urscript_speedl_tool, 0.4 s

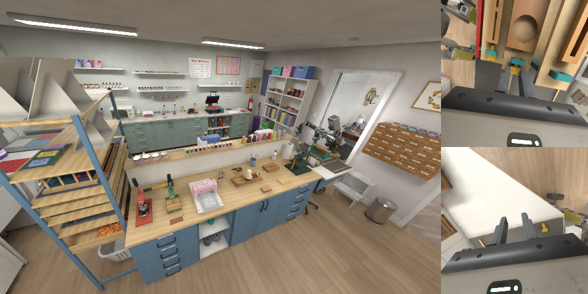R 1442 1082 2418, -4 100 4, 94 3 33, 30. L 1597 1068 2108, 7 98 -17, -92 0 -40, 19. Base. Camera 1199, 2 49 87, 100 -5 0

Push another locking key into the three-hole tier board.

speedl(in_tool([0.000, 0.000, 0.000, 0.00, 0.00, 0.00]), a=5) # right
rq_move(185) # right
speedl(in_tool([0.000, 0.001, 0.000, 0.00, 0.00, 0.00]), a=5) # left
rq_move(188) # left
set_base([0.000, 0.000, 0.000])
